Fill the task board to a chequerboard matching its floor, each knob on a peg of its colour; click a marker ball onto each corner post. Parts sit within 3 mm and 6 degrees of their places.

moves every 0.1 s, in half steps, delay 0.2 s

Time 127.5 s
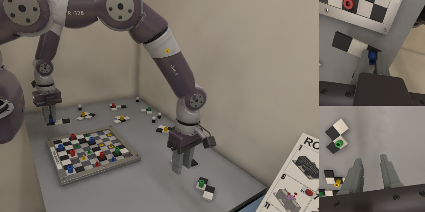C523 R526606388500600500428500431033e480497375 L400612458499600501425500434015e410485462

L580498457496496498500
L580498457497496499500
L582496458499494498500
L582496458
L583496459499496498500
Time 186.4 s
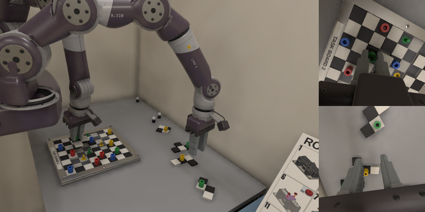C523 R541606412500600500428500431033e495498399 L427619443479596518565500576015e423496439

L498502501
L498504501499498498500
Re500500500 L498508501e498510504
L498510501e499514503
Re500500500 L498510501e498512501
L498508501500500500500e501510502
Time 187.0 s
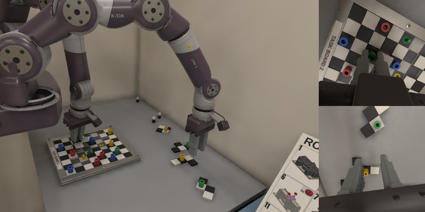C523 R541606412500600500428500431033e495498399 L428621443479596517565500576015e423498439

Re500500500 L497508499e500510500
L497506499
L497504499
hold
hold
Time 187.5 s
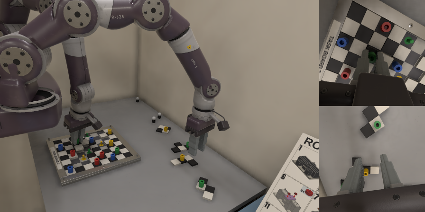C523 R541606412500600500428500431033e495498399 L428623443479596518565500576015e423501439

L498498501
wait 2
L498500501
L497502502
L496504501
L497506499
L497506499
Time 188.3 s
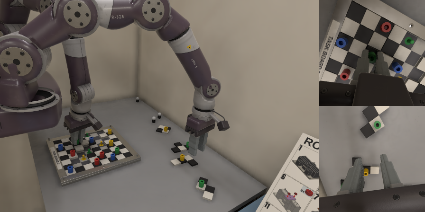C523 R541606412500600500428500431033e495498399 L428624443479596517565500576015e424501439

L498504501
L498504501
L496504501
L496504501
hold
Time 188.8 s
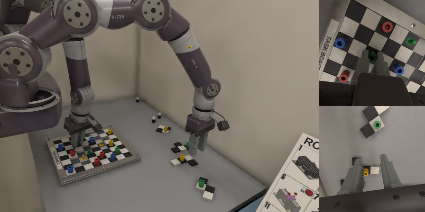C523 R541606412500600500428500431033e495498399 L427625443479596517565500576015e424503439

L498500501
hold
hold
L498500501500500500515
L498500501500500500512
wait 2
